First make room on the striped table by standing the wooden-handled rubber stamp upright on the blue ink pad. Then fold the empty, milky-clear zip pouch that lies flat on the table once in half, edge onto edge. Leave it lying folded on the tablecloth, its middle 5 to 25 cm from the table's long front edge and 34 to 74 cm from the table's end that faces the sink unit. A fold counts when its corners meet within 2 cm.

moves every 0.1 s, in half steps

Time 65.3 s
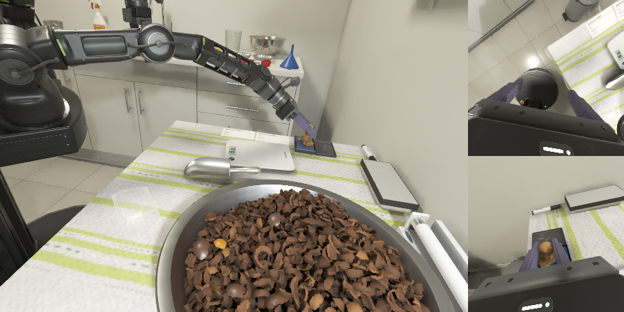C530 R573591453578561490487500401031e444525429 L420544475500600500556500417110e337458482

hold
R497498499500500500520
hold
hold
hold
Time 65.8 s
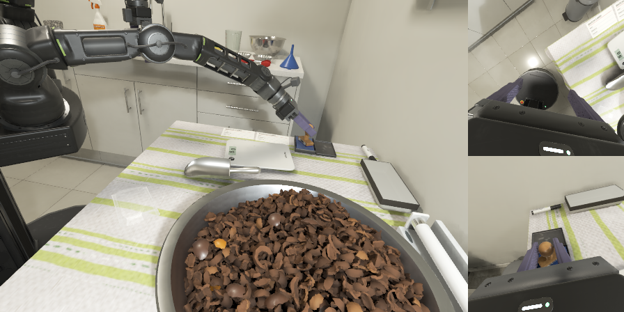C530 R573591453578562490487500401039e444525429 L420544475500600500556500417110e338458482

hold
hold
hold
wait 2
Re507504491
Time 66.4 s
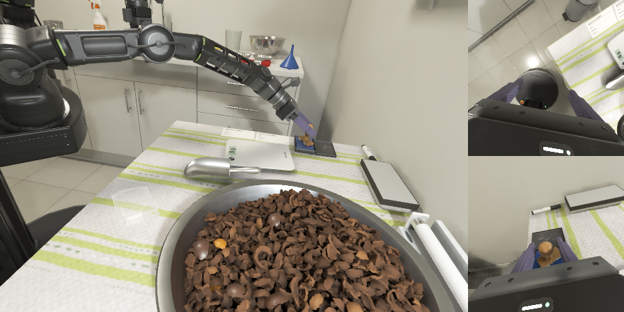C530 R573591453578562490487500401051e444525429 L420544475500600500556500417110e338458482

hold
Re509504484
R496498501
R497496499500500500540e509506484
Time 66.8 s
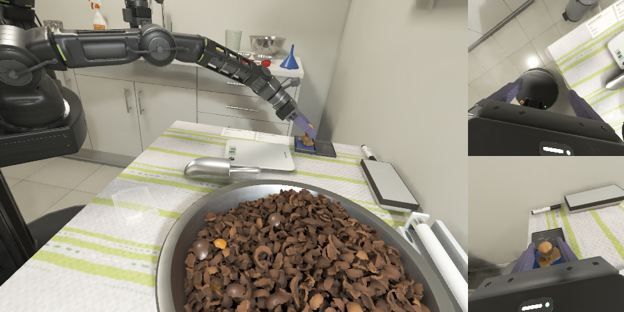C530 R573591453578562490487500401051e446525426 L420544475500600500556500417110e337459482

R490484502500500500540
R483468500500500500540
R464454501498498501540
R450444493499498503540
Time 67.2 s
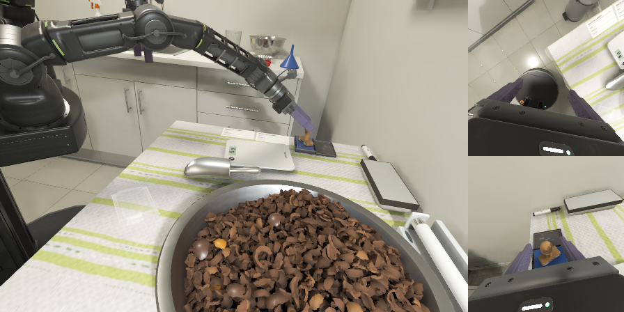C530 R568584453578562490488500401071e444515424 L420544475500600500556500417110e338458482

R435452476498494507540
R423474457496490512535
R417490444495486515500
R414500439495484515500
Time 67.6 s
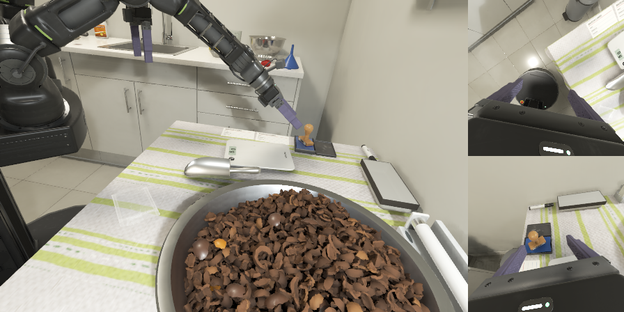C530 R552579443574568495497496400102e437492416 L420544475500600500556500417110e338458482

R416504436499482513500e460428447
R416504436500480511500
R414504437502480510500
R412508437504482511500
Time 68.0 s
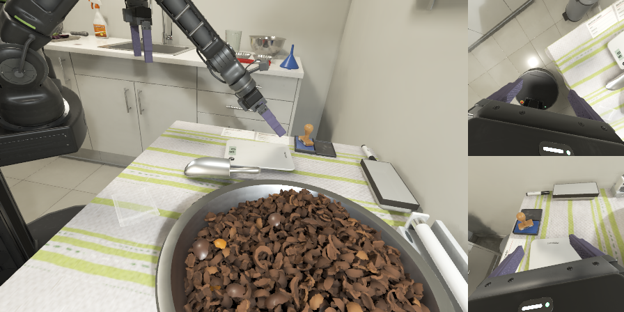C530 R533579430568573507512498401110e427477404 L420544475500600500556500417110e338458482

R412508437506482510500
R412508437506482510500
R411508436506484510500
R411508436504484511500
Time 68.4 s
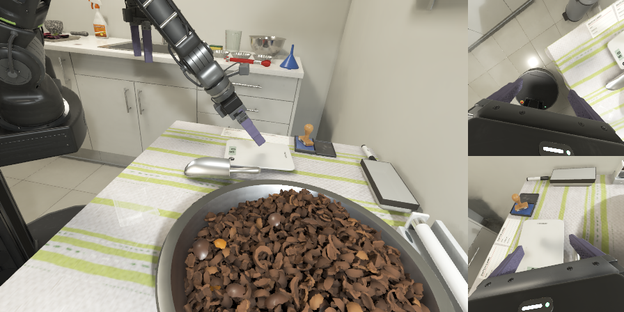C530 R515580416561577518525503403110e417469387 L420544475500600500556500417110e338458482

R413506435502484512500e449476466
R414506437501486513500e448478477
R414506437499486513500e450482470
R412508433497488514500e448488460
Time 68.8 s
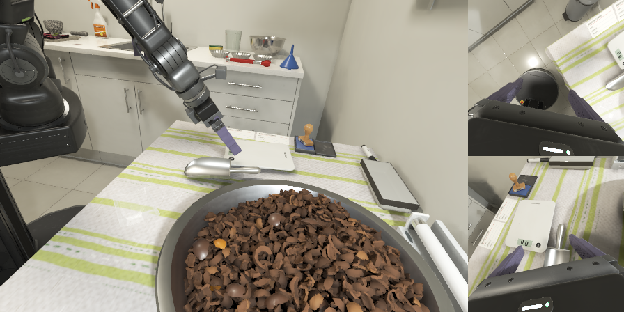C530 R496581402552582525535506407110e405464379 L420544475500600500556500417110e338458482

R419508439495490515500
R427508444493490515500
R428506442489490515500e452502458
R419504435485490516500e444498470
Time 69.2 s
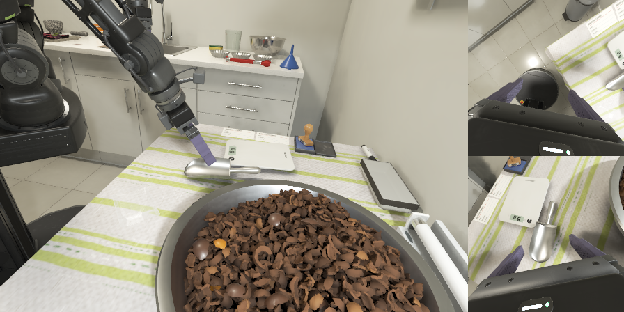C530 R479582390541588523542505409110e393463367 L420544475500600500556500417110e338458482

R415504430481490518500
R413506428478490521500
R413514430477490524500
R419526435478492528500
